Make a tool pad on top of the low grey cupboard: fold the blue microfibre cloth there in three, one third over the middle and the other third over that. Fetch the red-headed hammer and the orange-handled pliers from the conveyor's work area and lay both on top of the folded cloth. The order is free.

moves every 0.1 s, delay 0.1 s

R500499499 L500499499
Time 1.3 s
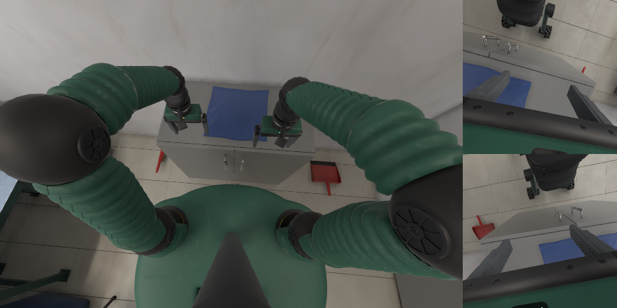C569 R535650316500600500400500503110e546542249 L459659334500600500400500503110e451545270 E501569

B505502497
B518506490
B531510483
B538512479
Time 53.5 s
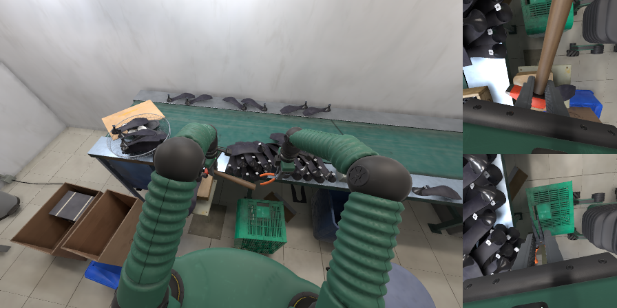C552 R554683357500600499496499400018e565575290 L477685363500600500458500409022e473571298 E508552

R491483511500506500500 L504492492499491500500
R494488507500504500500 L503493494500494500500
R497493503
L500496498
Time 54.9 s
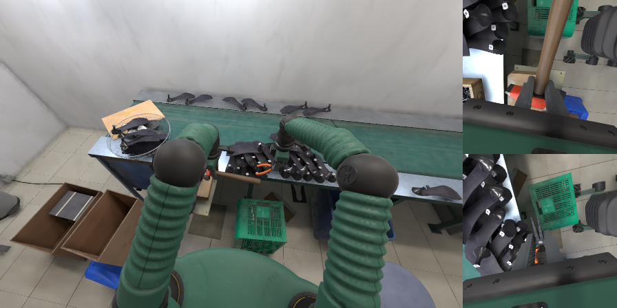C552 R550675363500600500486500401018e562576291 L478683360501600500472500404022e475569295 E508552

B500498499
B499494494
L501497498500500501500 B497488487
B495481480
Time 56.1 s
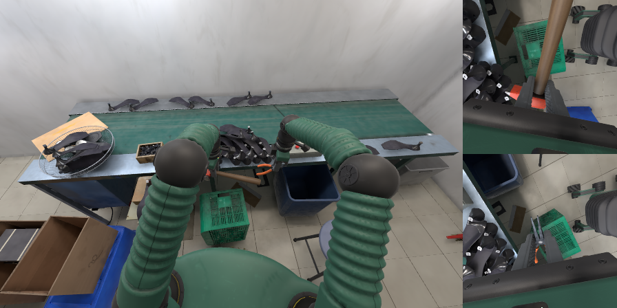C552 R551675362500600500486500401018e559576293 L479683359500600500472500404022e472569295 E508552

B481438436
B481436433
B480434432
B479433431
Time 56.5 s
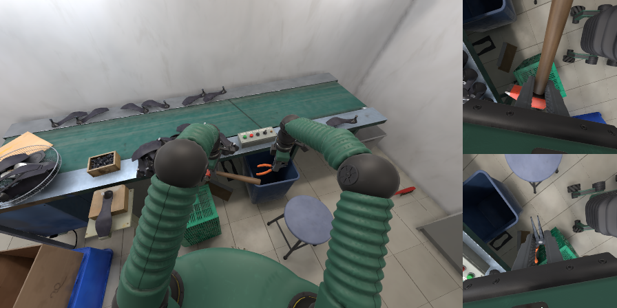C552 R550675363500600500486500401018e557576294 L479683359500600500472500404022e470569295 E508552

B479433431
B480433431
B480434432
B480436433
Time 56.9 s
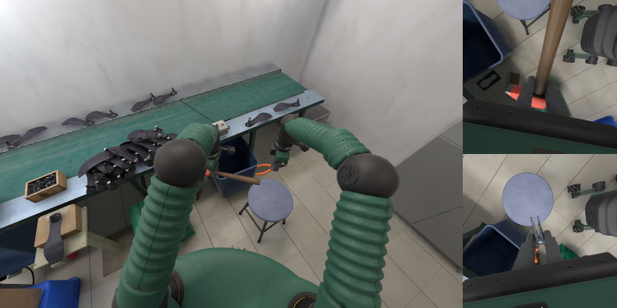C552 R550675363500600500486500401018e556576294 L478683359500600500472500404022e469569295 E508552

B481438436
B482441439
B483444442
B484448446
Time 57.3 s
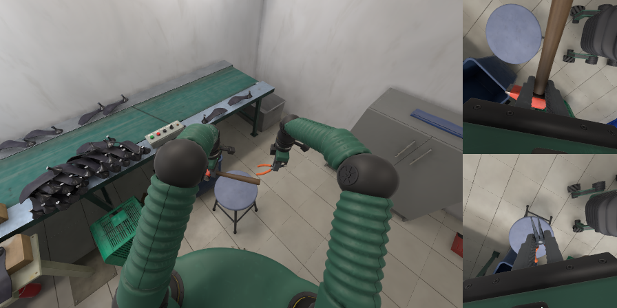C552 R549675363500600500486500401018e556576294 L478683359499600500472500404022e469569295 E508552

B486452451
B488457456
B490463462
B491469468
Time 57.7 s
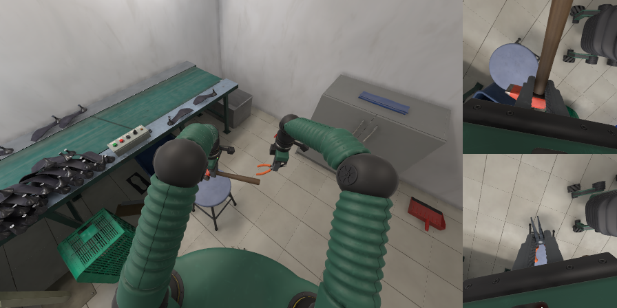C552 R549675363500600500486500401018e557576293 L477682360499600500472500404022e470569296 E508552

B493474473
B495480480
B497487487
B498494493
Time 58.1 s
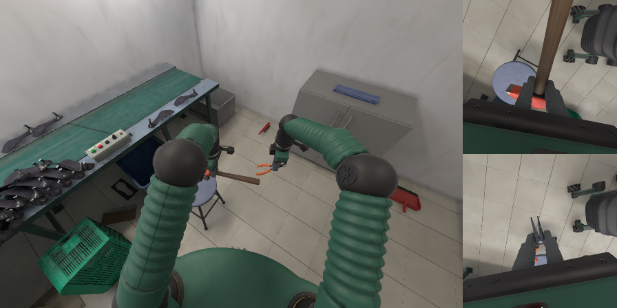C552 R548675363500600500486500401018e558576293 L477682360499600500472500404022e472569296 E508552

B501498498
B504499499
B508498498
B513497497
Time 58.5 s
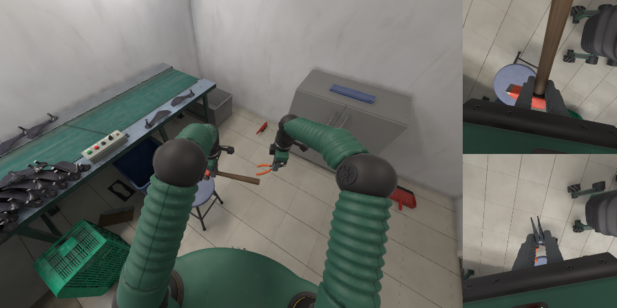C552 R550675363500600500486500401018e561576292 L478683360500600500472500404022e475569295 E508552

B517495496
B521494494
B525493493
B529492492
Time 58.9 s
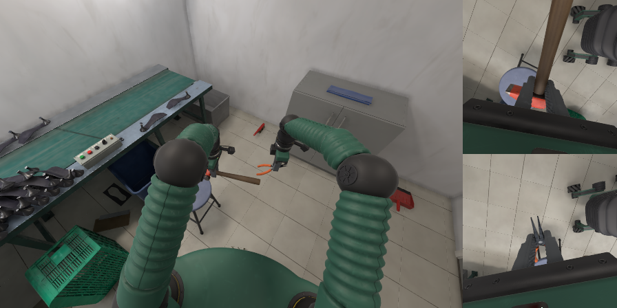C552 R550675363500600500486500401018e561576291 L479683360500600500472500404022e475569294 E508552

B532490491
B536489490
B540489489
B543488488
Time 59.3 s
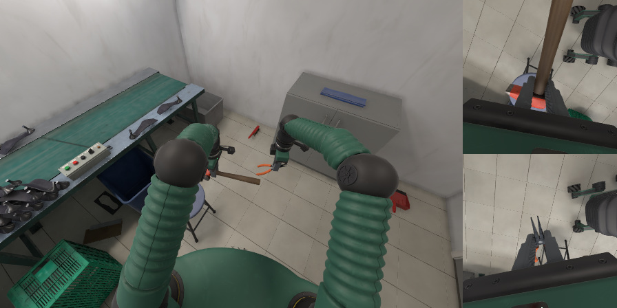C552 R550675363500600500486500401018e561576290 L479683360500600500472500404022e474569293 E508552

B546486487
B549485486
B552485485
B555484485
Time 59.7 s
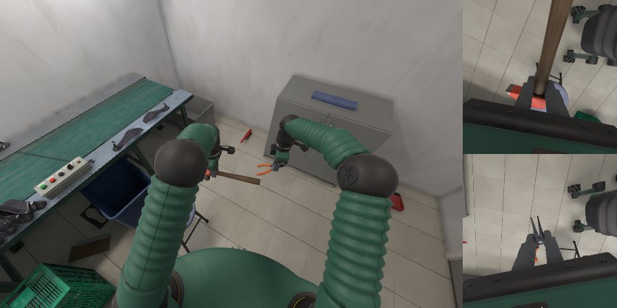C552 R550675363500600500486500401018e561576289 L479683360500600500472500404022e474569292 E508552

B557483484
B560482483
B562481483
B563480482
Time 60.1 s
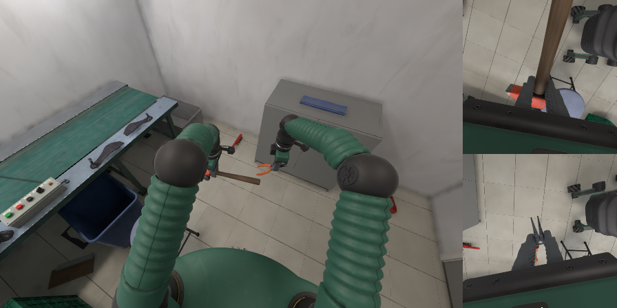C552 R550675363500600500486500401018e560576289 L479683360500600500472500404022e474569292 E508552

B565480481
B567480481
B568480481
B568479481
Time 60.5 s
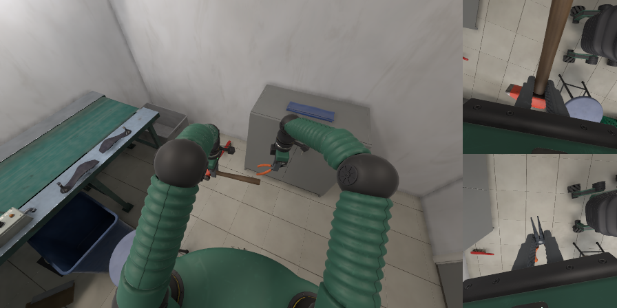C552 R550675363500600500486500401018e560576288 L479683360500600500472500404022e473569291 E508552

B569479480
B570479480
B570479481
B569479481
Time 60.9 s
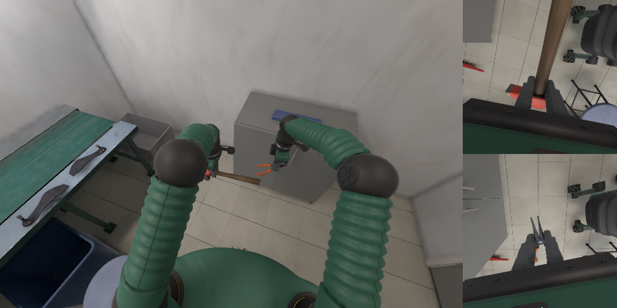C552 R550675363500600500486500401018e560576288 L479683360500600500472500404022e473569291 E508552

B569479480
B569479480
B568479481
B567479481
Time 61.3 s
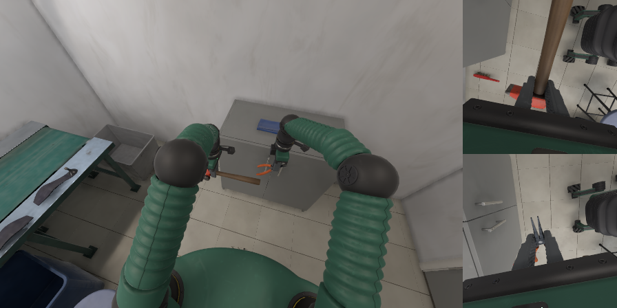C552 R550675363500600500486500401018e560576288 L479683360500600500472500404022e473569291 E508552

B566480481
B564481482
B562481483
B561482483
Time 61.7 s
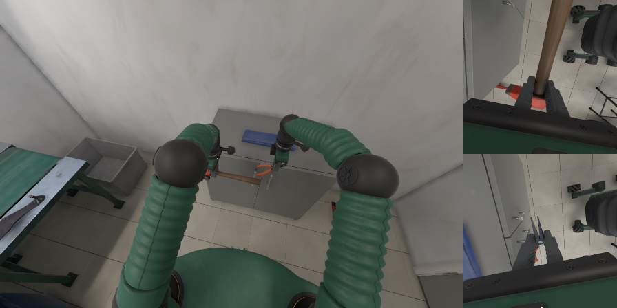C552 R550675363500600500486500401018e560576288 L478683359500600500472500404022e473569291 E508552

B558483483
B555483484
B553484485
B551485486
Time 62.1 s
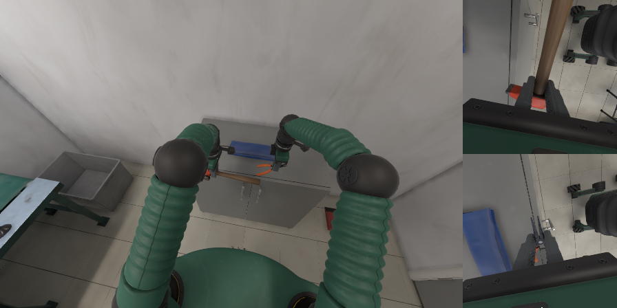C552 R550675363500600500486500401018e560576288 L478683359500600500472500404022e473569291 E508552

B548486487
B544487487
B541488488
B538489490
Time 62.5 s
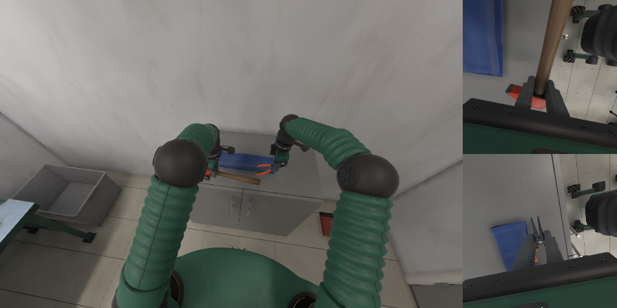C552 R550675363500600500486500401018e560576289 L478683359500600500472500404022e474569292 E508552

B534490491
B530491491
B526492492
B522493494
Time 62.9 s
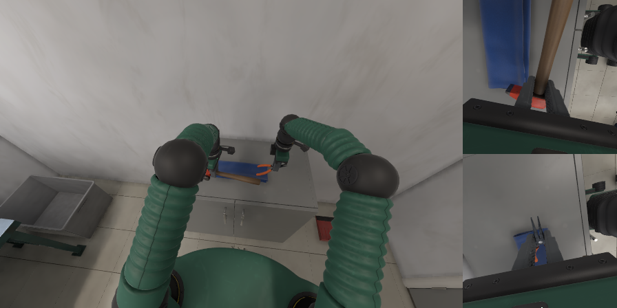C552 R550675363500600500486500401018e561576290 L478683359500600500472500404022e474569293 E508552

B518494495
B515496496
B511497497
B506498498
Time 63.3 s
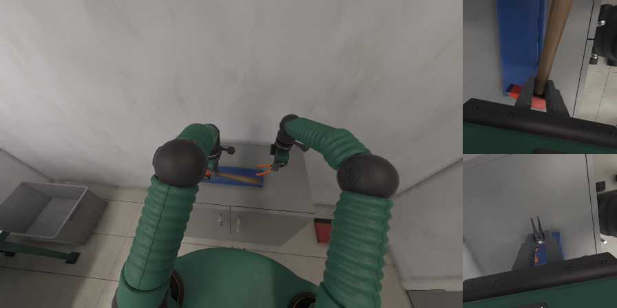C552 R550675363500600500486500401018e561576290 L478683359500600500472500404022e474569294 E508552

hold
hold
hold
hold
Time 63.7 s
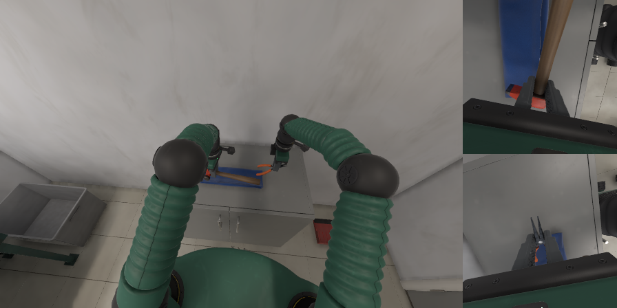C552 R550675363500600500486500401018e562576292 L478682360500600500472500404022e475569295 E508552

hold
hold
hold
R497498499 L499497499
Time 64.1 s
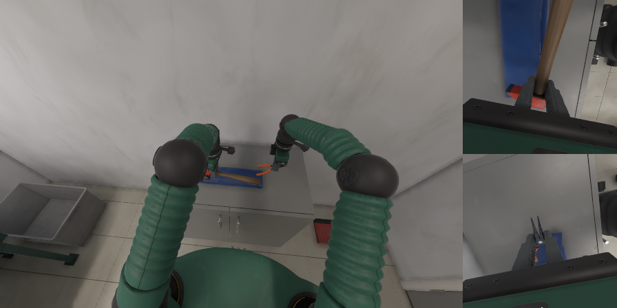C552 R550675363500600500486500401018e562576291 L478683360500600500472500404022e475569295 E508552

R486502501500499501500 L497499502500500501500
R473506504500498501500 L495502505501499502500
R467508507501498501500 L494503507501498502500
R466508507501498502500 L494503507501499502500
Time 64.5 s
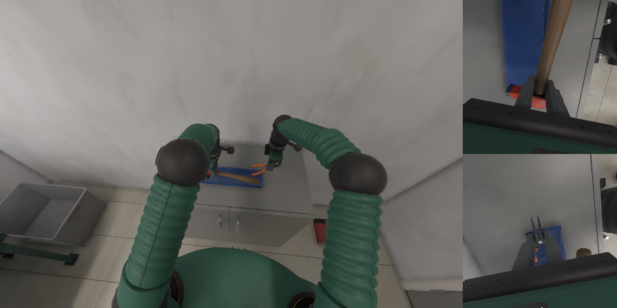C552 R542678365499600499488499401018e559578293 L477684361498600501473500404022e475570296 E508552

R466507506501498502500 L494503507501499503500
R466507505501498502500 L494502507501499503500
R466507506501498502500 L494502507501499503500
R468508506501498502500 L494503507501499502500
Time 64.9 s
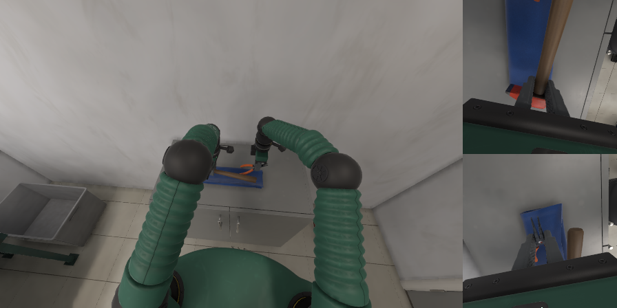C552 R528682368497600500491500400018e553583298 L475687365494600501474500403022e477573299 E508552

R473510505 L496505505501499502500
R481512503501499501500 L497506503
R493516501 L498509501
R503519499 L499512500
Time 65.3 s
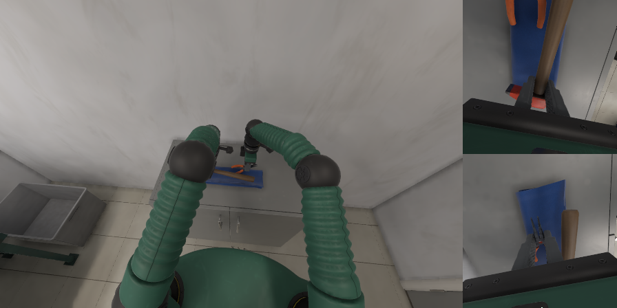C552 R518687370496600500493500400018e547589301 L473690367492600502475500403022e478577301 E508552

R507521498 L501514499
R507520498 L501514499
R505518498 L500513499
R503514498 L500512498
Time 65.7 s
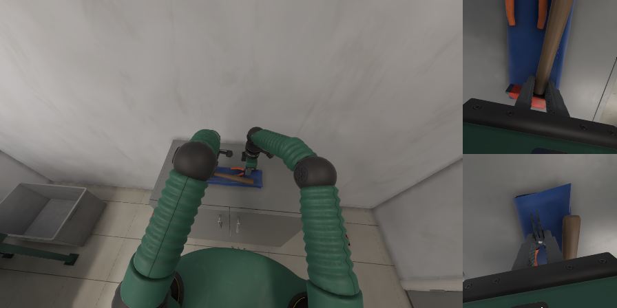C552 R520697370495600501493500400019e548593303 L473698368492600502475500403022e478580304 E508552

R502511498 L500509498
R501508498 L500506498
R500504498 L500502499
hold
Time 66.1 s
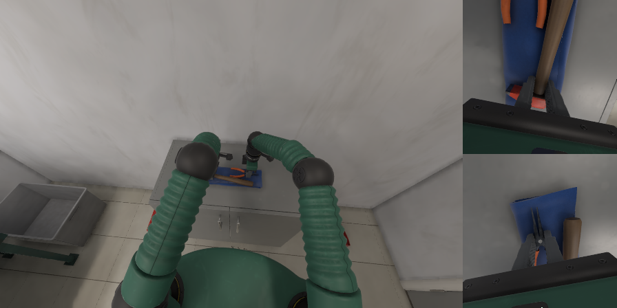C552 R521702370495600501493500400018e548596304 L473703368492600502475500403022e479583306 E508552

L500498499500499501500
hold
hold
R500498499500500500504
hold
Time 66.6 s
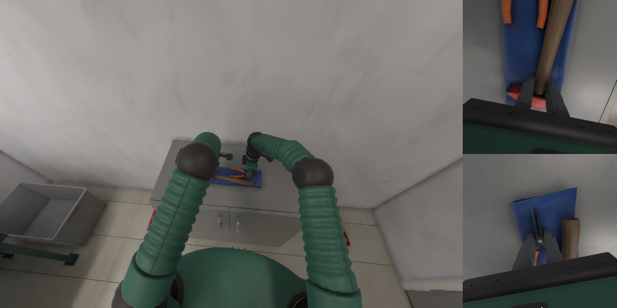C552 R520703370495600501493501400018e548596305 L473703368492600502476500403022e479584306 E508552

R500498499500500500510 L500500499500500500510
R500498499500500500506 L501500499500500500503
R500498499500500500507 L501499499500500501514
R501497499 L501498498
